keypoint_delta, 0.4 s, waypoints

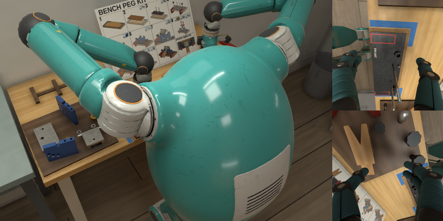R 183 841 984, -1 100 -2, 15 -2 -99, 79, tips 0 -52 146, 12 44 147, -12 43 147. L -57 864 739, -2 100 2, -51 -2 86, 126, tips 0 75 145, 12 -74 147, -12 -74 147. Base. Camera 934, 2 75 66, 100 -3 0

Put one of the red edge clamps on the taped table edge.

R573473585549500473457502531t500514500i500488500m500489500 L500500500i500500500m500500500
